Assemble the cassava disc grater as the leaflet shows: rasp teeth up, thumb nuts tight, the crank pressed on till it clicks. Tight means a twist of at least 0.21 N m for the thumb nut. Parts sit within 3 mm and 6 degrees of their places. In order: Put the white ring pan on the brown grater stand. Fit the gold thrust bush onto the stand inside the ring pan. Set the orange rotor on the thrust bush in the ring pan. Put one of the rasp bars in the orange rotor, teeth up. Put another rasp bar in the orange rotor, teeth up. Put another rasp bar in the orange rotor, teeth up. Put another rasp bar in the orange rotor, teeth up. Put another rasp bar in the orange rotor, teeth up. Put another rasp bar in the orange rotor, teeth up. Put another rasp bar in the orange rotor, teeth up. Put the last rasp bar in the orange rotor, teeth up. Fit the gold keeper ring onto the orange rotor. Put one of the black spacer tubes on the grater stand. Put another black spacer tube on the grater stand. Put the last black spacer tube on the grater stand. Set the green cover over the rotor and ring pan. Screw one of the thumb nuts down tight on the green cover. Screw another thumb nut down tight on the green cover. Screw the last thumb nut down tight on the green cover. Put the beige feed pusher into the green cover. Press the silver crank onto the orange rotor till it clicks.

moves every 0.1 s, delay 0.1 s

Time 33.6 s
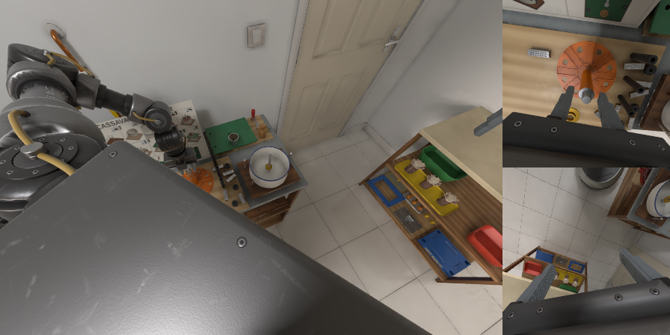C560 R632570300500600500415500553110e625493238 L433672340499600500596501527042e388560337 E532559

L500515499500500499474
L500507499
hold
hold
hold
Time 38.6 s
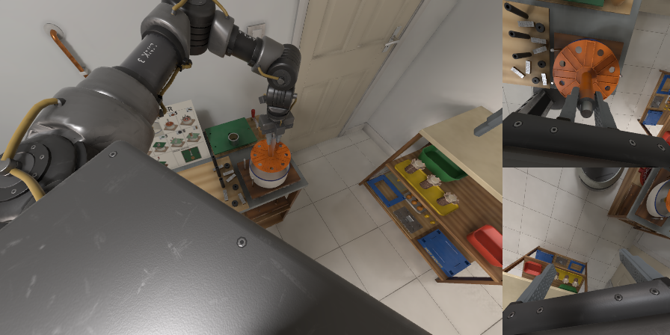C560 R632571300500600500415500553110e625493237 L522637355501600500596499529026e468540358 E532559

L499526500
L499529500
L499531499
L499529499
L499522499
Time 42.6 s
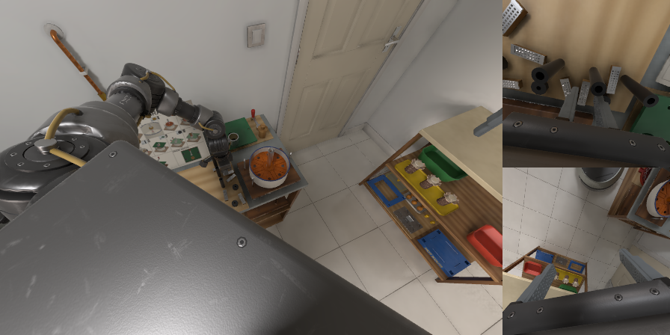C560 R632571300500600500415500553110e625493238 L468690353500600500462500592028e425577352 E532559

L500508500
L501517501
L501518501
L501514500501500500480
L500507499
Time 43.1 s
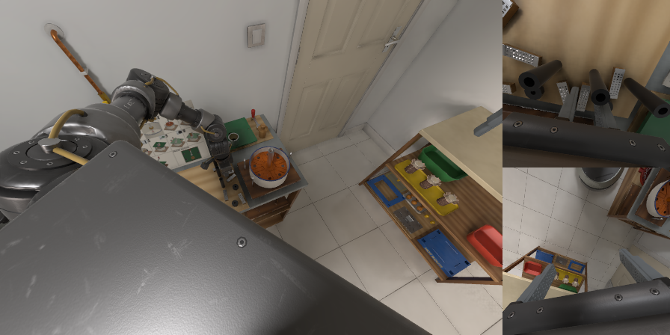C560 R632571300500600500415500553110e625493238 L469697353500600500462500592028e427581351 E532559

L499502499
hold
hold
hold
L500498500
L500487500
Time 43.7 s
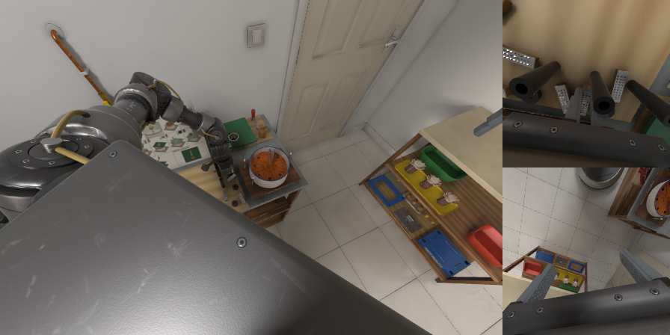C560 R632571300500600500415500553110e625493238 L469698353500600500462499592015e427582351 E532559

L500474500e492482505
L500459499e488471507
L501448498499500500500
L508446497
L518451495499498500500
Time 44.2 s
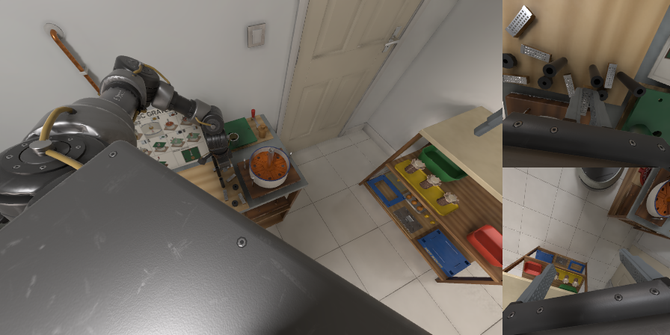C560 R632570300500600500415500553110e625493238 L469678352500600500461500592015e421568354 E532559

L533465491500486501500
L546480487500474501500e542495511
L555494484500469500500
L557505483499471500500
L557510483499472500500
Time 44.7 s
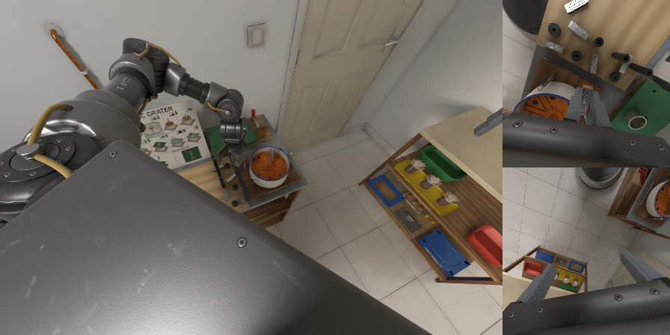C560 R632570300500600500415500553110e625493238 L491666346500600500430500572015e442567358 E532559

L553511485500473500500
L543513487501478500500e544515493
L531516491501484499500e532514492
L517520495500491499500
L508521498
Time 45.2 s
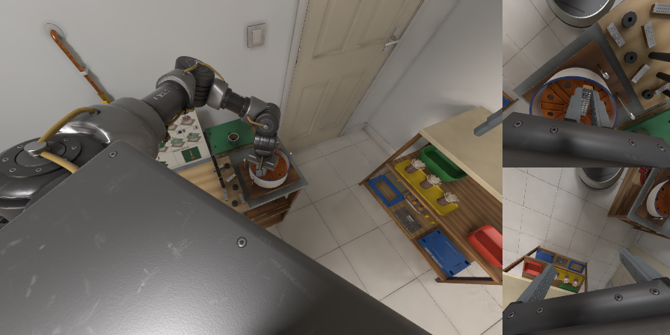C560 R632571300500600500415500553110e624493238 L514673340500600500408500539015e463576354 E532559

L502513500
L500504500
hold
hold
hold
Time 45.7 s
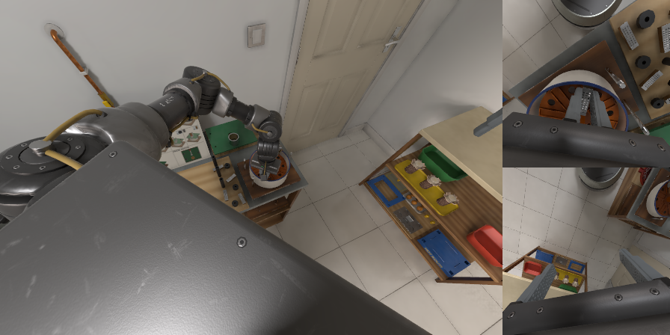C560 R632571300500600500415500553110e625493238 L515678339500600500407500538015e464579353 E532559

hold
hold
hold
hold
L500500501
hold
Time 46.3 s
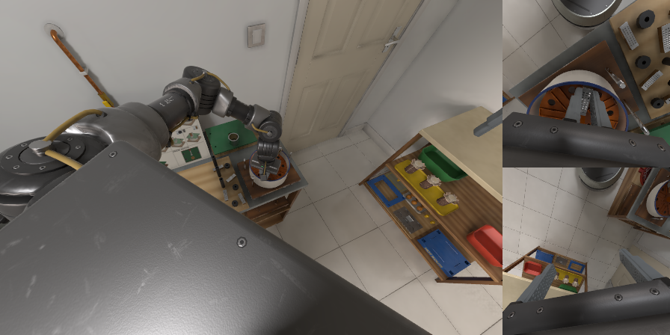C560 R632571300500600500415500553110e625493238 L515678339500600500407500538015e464579353 E532559

L500500500
hold
hold
L500503500500499500500
L500505501
L500505501
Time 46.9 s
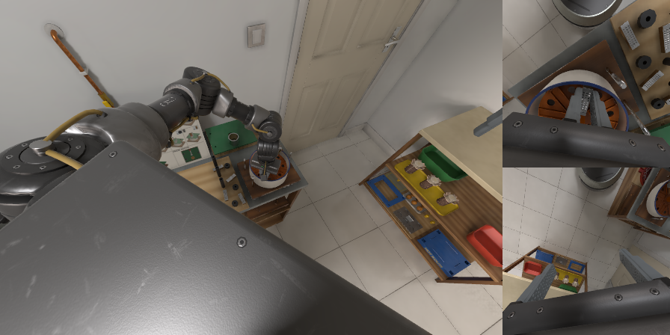C560 R632571300500600500415500553110e625493238 L515679340500600500407500537015e464580353 E532559

L500505501
L500505500
L500504500
hold
hold
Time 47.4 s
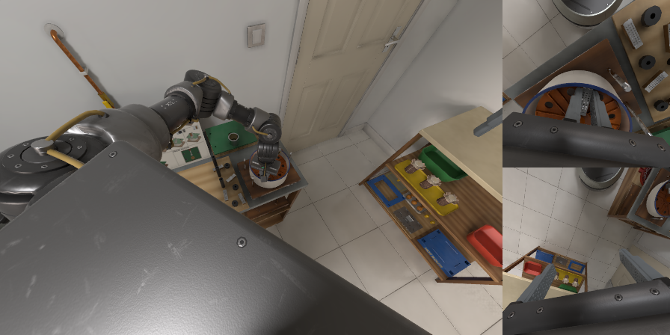C560 R632571300500600500415500553110e625493238 L515682340500600500407500537015e465581352 E532559

hold
L500500500500500500515
L500500500500500500511
hold
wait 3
L500494500
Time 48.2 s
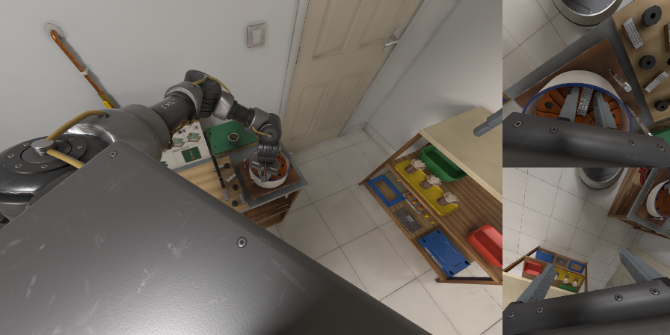C560 R632571300500600500415500553110e625493238 L516682340500600500407500537026e465581352 E532559

L499482500
L495470500
L488463501e487473511
L475470502500504500505e477476510
L461484504500512501500
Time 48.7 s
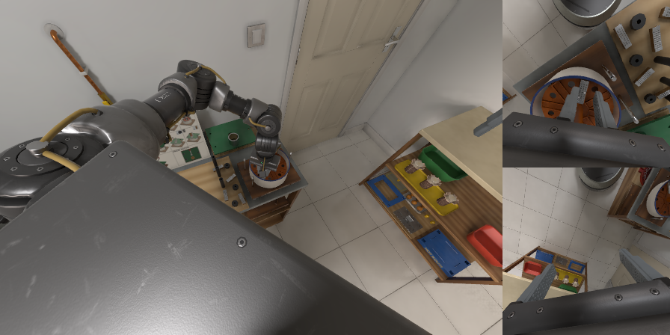C560 R632571300500600500415500553110e625493238 L512668340501600500407500538026e458571356 E532559

L452501505500517501500
L448514506499517500497
L448521506499515500500
L451524506500514500500
L459528505500512500500e466508492
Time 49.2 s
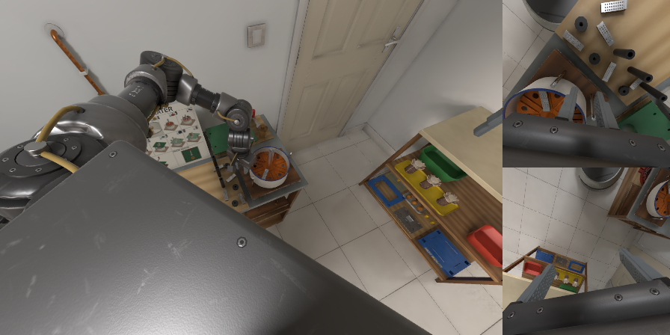C560 R632570300500600500415500553110e625493237 L486673343500600500422500563029e433572355 E532559

L470535502500509500500e480513492
L482535501500505500500
L492529501
L497519501
L499508500501500500500
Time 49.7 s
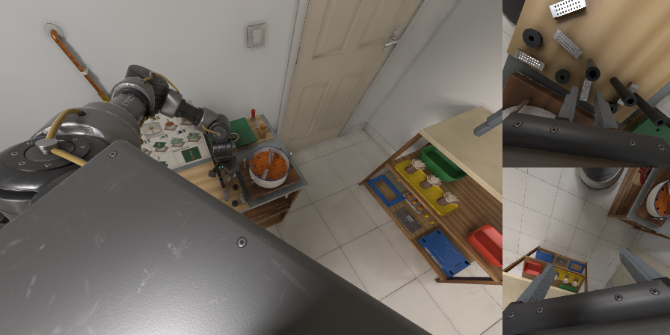C560 R632570300500600500415500553110e625493238 L474690344500600499430500571029e428580352 E532559

hold
hold
hold
L500509500
L500517500500499500500
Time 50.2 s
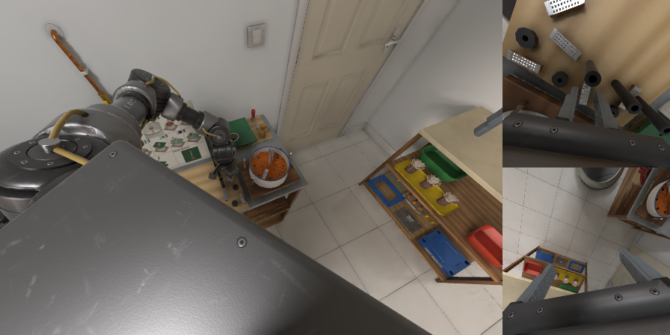C560 R632570300500600500415500553110e625493238 L474691345500600500430500571029e428581351 E532559

L499517500
L500513500
L500507500
hold
L500500500
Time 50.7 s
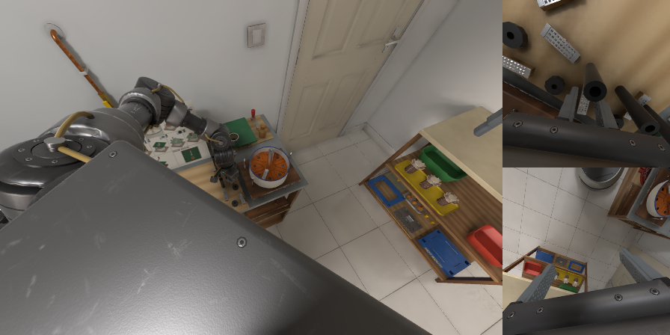C560 R632570300500600500415500553110e625493238 L474698344500600500429500570029e429585350 E532559

L500500500500500500480
hold
hold
hold
hold
hold
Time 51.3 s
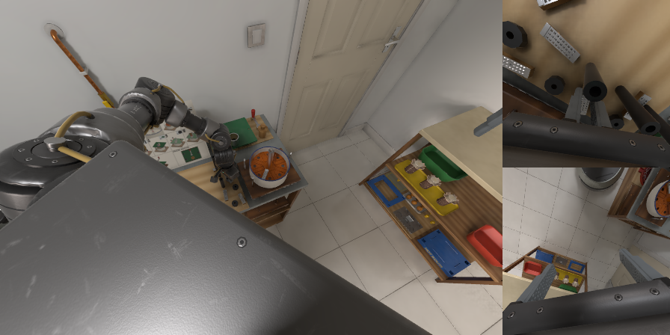C560 R632570300500600500415500553110e625493238 L474698344500600500429500571015e430585350 E532559

L500498500
L500488500
L500476500e494483506
L500462499e491475508
L501451499e490470508
L505452500e494473507
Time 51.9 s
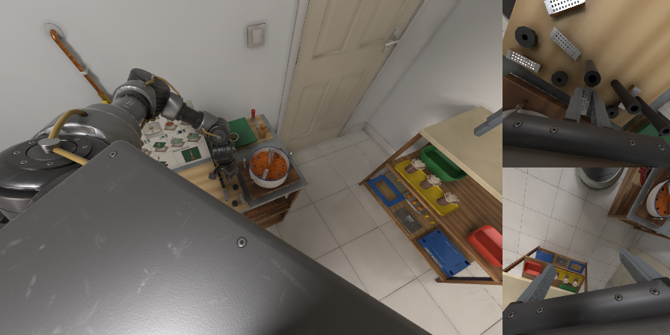C560 R632570300500600500415500553110e625493238 L474685344500600501429500570015e425575353 E532559

L511459502499501500500e503477507
L523470503499507500500e519482509
L536480505500514501500e534489510
L547488507500517501500e547496508
L552493507500518500500e550496506
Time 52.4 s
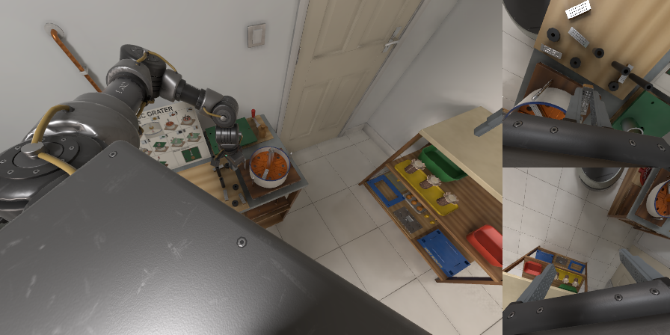C560 R632570300500600500415500553110e625493238 L486668346500600500440500580015e438567357 E532559

L547497506500517500500e546497503
L538501505500514500500e538501500
L524512503500508500500
L512524502501503500500
L504527501501501499500
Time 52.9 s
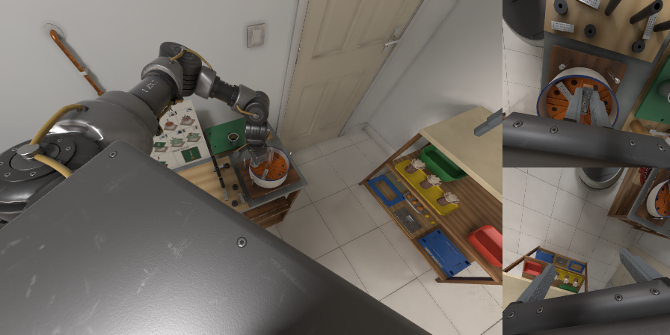C560 R632570300500600500415500553110e624493238 L506670349499600499460500592015e456570357 E532559

L501523500
L499513500
L499504500500500500500
hold
hold
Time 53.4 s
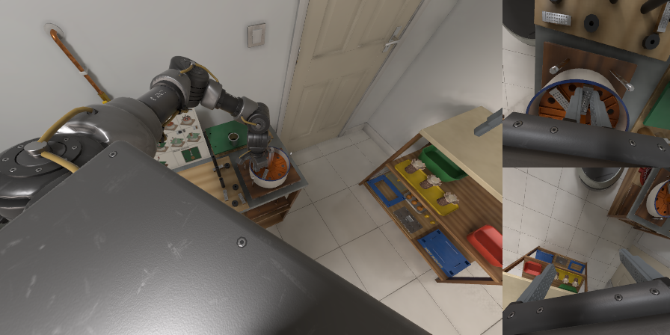C560 R632570300500600500415500553110e625493238 L506678349500600500461500592015e457574356 E532559

hold
L500500500
hold
L500503500
L500505500
L501505500
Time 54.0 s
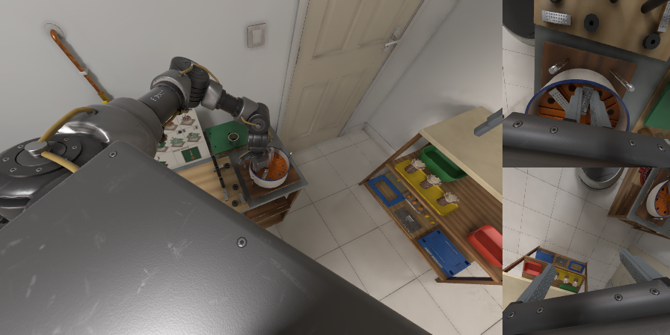C560 R632570300500600500415500553110e625493238 L506679349500600500461500592015e457575355 E532559

L501505500
L500505500
L500505500
hold
hold
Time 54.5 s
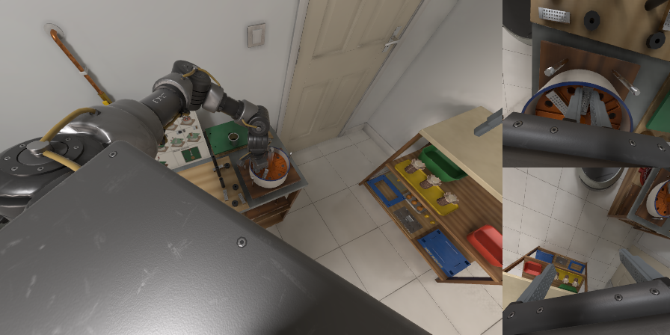C560 R632570300500600500415500553110e625493238 L507682349500600500461500592015e457576355 E532559

hold
L500500500500500500515
L500500500500500500511
hold
hold
hold
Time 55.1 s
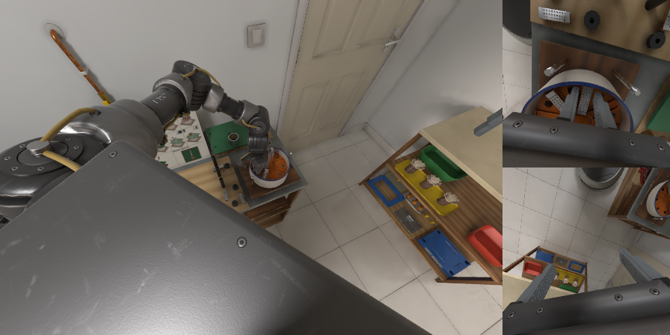C560 R632570300500600500415500553110e625493238 L507682349500600500461500592026e457576355 E532559

hold
L499494499
L499483499
L498477499500501500505
L494478496500502500500
L487485489500505500500e488487504
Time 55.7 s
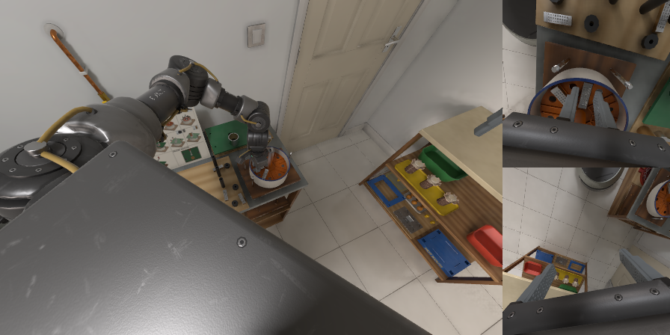C560 R632570300500600500415500553110e625493238 L506675349500600500461500592031e454572356 E532559

L476495482500510500497
L466502475500514500500
L459506469499517500500
L455506466499519500500
L454506464500519500500e468505496
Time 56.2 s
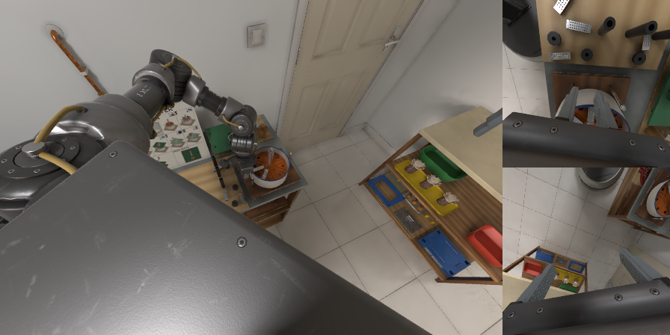C560 R632571300500600500415500553110e625493238 L490674336500600500485500599028e440572356 E532559

L453506463500519501500
L454506464500519500500
L458507467500518500500
L465507473500515500500
L475514481499511500500
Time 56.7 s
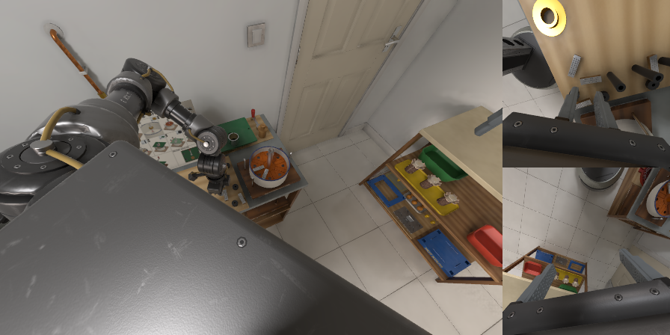C560 R632570300500600500415500553110e625493238 L466677318500600501519499598028e422576351 E532559

L486524489499506500500e490513491
L494528495e498516492
L498526498
L500518499500500500500
L500507500
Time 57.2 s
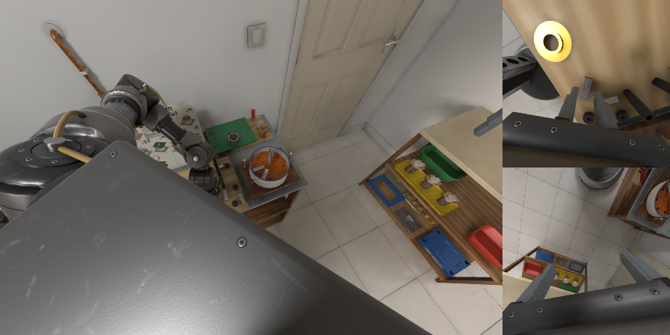C560 R632570300500600500415500553110e625493238 L460689313500600500527500596028e419584347 E532559

L500501500
hold
hold
L501508501
L501517502
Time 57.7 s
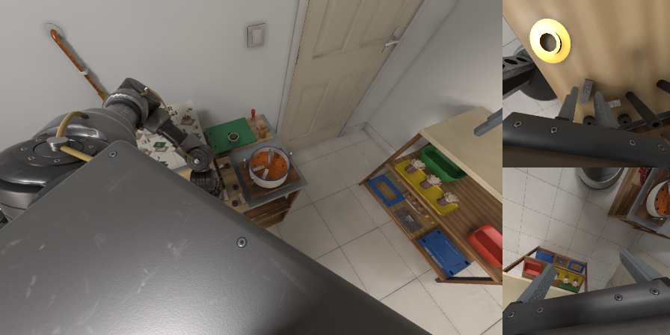C560 R632570300500600500415500553110e625493238 L460691313500600500527500596028e419585347 E532559

L500518501
L499513500500500500480
L500507500
hold
hold
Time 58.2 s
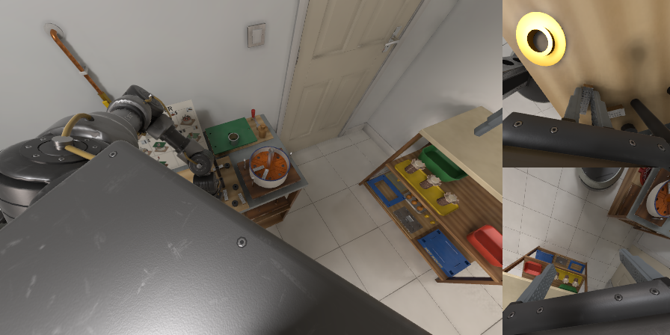C560 R632570300500600500415500553110e625493238 L460698314500600500527500596016e420588346 E532559

L500499500
L500489500
L501477501
L506466505e503478511
L512461512e510474514
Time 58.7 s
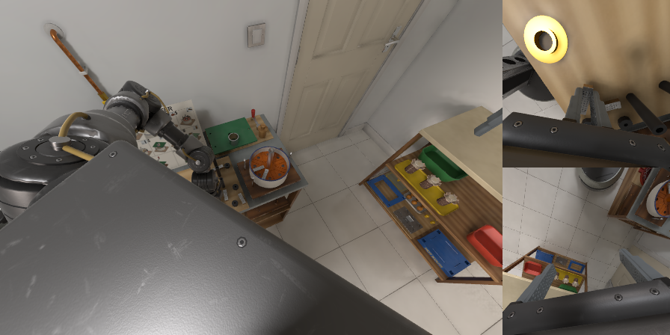C560 R632570300500600500415500553110e625493238 L461689315501600500527500596015e420583348 E532559

L520466521500501501500e517475515
L528473529500502501500e523477515
L535478536500503500500e528477514
L538481539500503500500e530479512
L540482541500503500500
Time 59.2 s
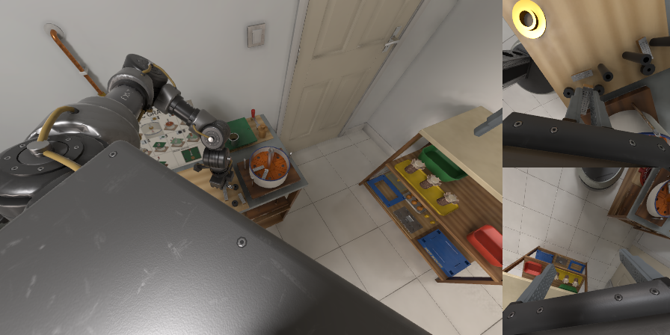C560 R632570300500600500415500553110e625493238 L477674331500600500531500595015e431570355 E532559

L539482542
L538482541501502500500
L539482539501503500500
L538488538500503500500
L535497535500502500500e533495501
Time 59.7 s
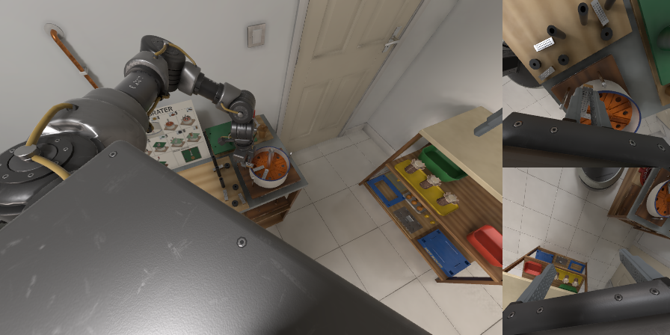C560 R632570300500600500415500553110e625493238 L498665353500600500536500593015e447563359 E532559

L527514528501502500500e530506498
L519528520e525518495
L509531511e517519495
L503526504e509516495
L499515501
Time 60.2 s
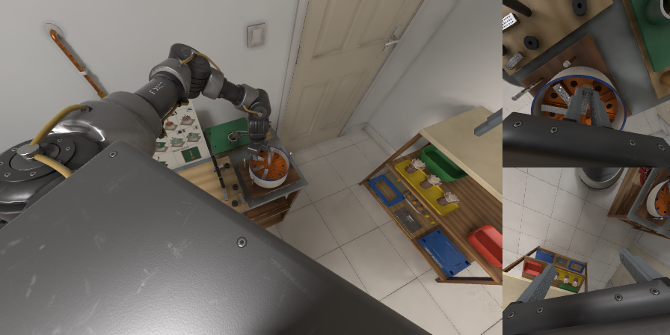C560 R632570300500600500415500553110e624493237 L507677362500600500537500593015e459569356 E532559

L499505499
hold
hold
hold
hold
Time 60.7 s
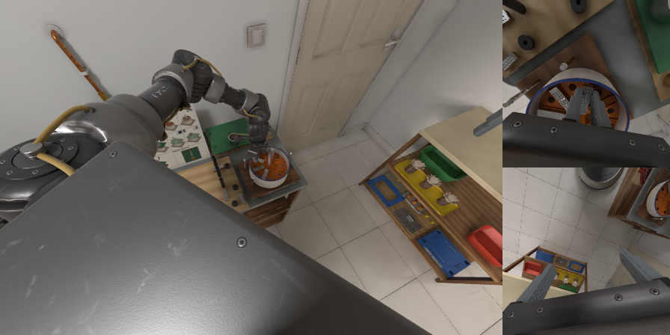C560 R632571300500600500415500553110e625493238 L507678362500600500537500593015e459571356 E532559

L499502500
L498505500
L499506499
L500505500
L500504500
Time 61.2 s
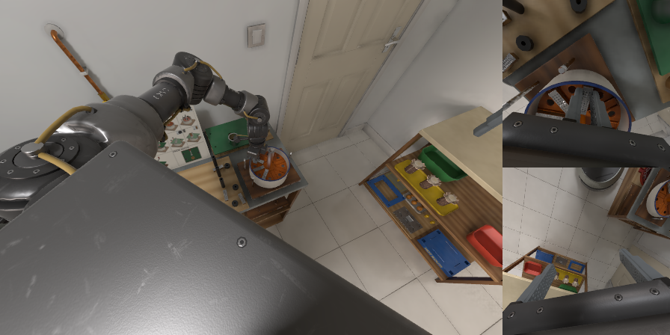C560 R632571300500600500415500553110e625493238 L506681362500600500537500593015e459572356 E532559

L499504500
hold
hold
L500501500
hold
L500501500500500500514
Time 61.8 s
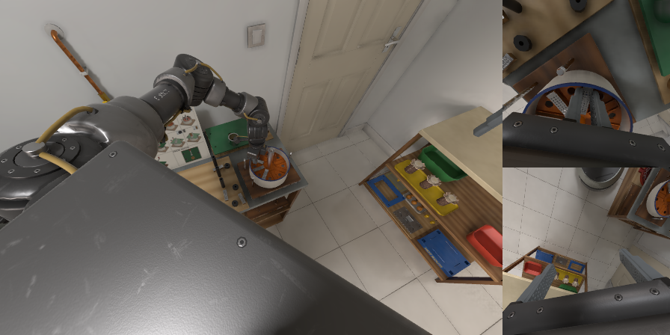C560 R632571300500600500415500553110e625493238 L506682362500600500537500593015e459573356 E532559

L500501500500499500511
hold
hold
L500493500
L500481499
L499474497500502500500
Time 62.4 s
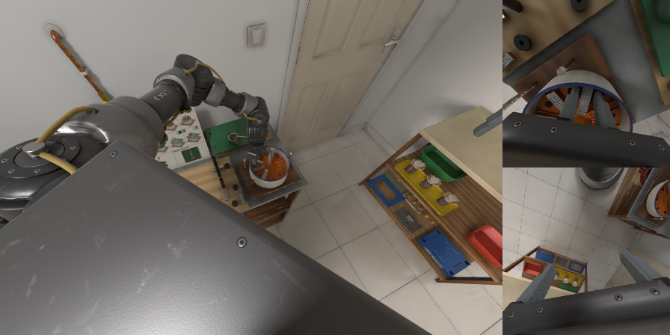C560 R632571300500600500415500553110e625493238 L506680362500600500536500593026e458571356 E532559

L497476493500504500500
L492483482500509500505
L486489468499516500500e488490503
L480493456499522501500e488494502
L477494449500526500497e488497501
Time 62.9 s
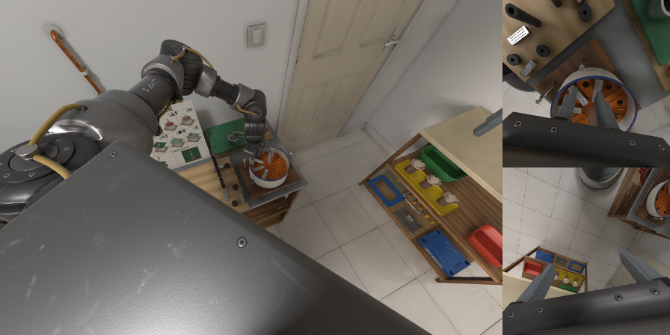C560 R632571300500600500415500553110e625493238 L502670352500600500553500585031e452565358 E532559

L476495446500527500500e491500500
L478496448500526500500e497503499
L481504456499522500500e500509498
L486516468499516501500
L492530480499510501500
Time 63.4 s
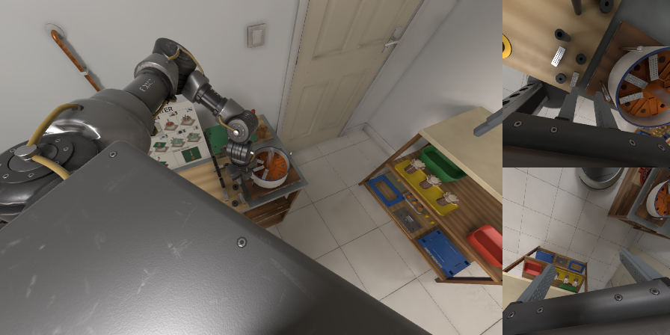C560 R632571300500600500415500553110e625493238 L490670326500600500585500553028e450568358 E532559

L497543492
L499546498
L499535500
L499521500
L500508500501500499500
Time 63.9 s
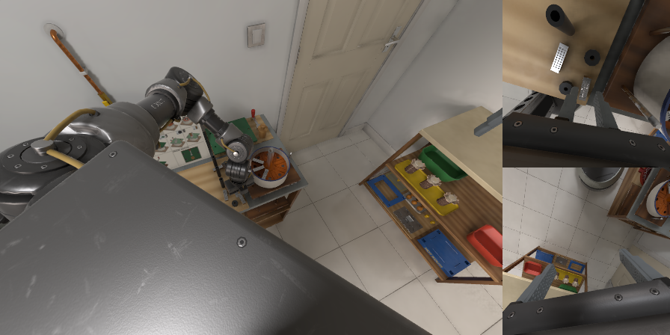C560 R632570300500600500415500553110e625493237 L489690322499600499588501547028e450583353 E532559

L501502500
hold
hold
L500503501
L500506501
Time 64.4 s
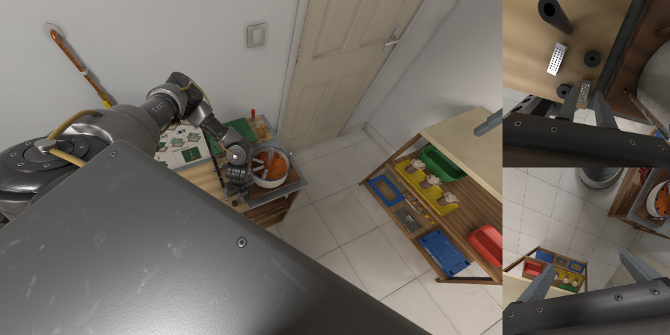C560 R632570300500600500415500553110e625493238 L489691322500600500588500547028e450583353 E532559

L500508500
L501508500
L501507500e504502499
L500507500
L499508501
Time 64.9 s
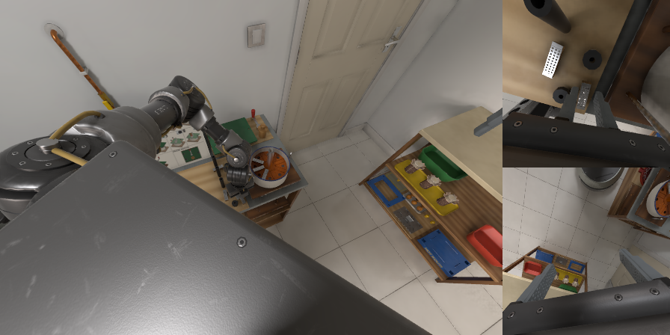C560 R632571300500600500415500553110e625493238 L489696322500600500588500547028e451586352 E532559

L499508500500500500480
L500505499
hold
hold
L500498500
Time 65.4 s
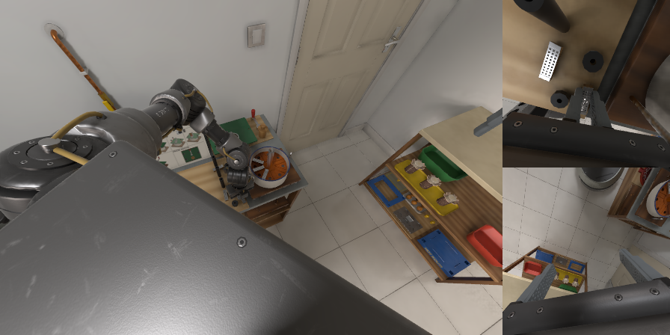C560 R632571300500600500415500553110e625493238 L489698322500600500588500547016e451587351 E532559

L500487500
L500472500
L500456499
L500447501e498463514
L499450508e496461513
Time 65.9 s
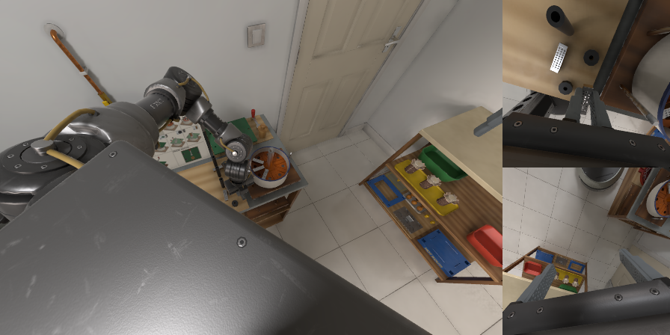C560 R632570300500600500415500553110e625493238 L489680322501600501588499547015e450576355 E532559

L497461518e491466509
L496473533499501501500e484471506
L497484545499502501500e480478504
L505489550500502500500e488482503
L516491549500502499500e504486502
